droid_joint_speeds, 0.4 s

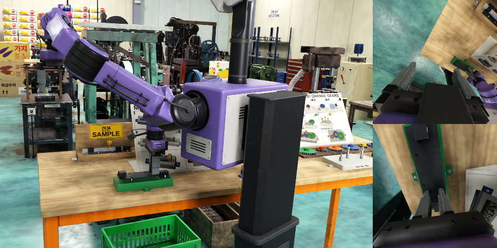R joints 94 -2 77 101 -62 -91 -120, 320 117 59, 0 0 -100, 94 -35 0, 21. L joints 162 59 36 88 -13 -130 64, 461 419 368, 0 0 -100, 0 -100 0, 94. Torso joints 771. Base. Camera -737 962 559, 71 -67 -23, -68 -73 5

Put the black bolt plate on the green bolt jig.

[-0.02, -0.02, -0.04, -0.02, -0.05, 0.03, 0.00, 1.00, 0.00, 0.00, 0.00, 0.00, 0.00, 0.00, 0.00, 0.00, 0.000, 0.000, 0.000, 0.000]
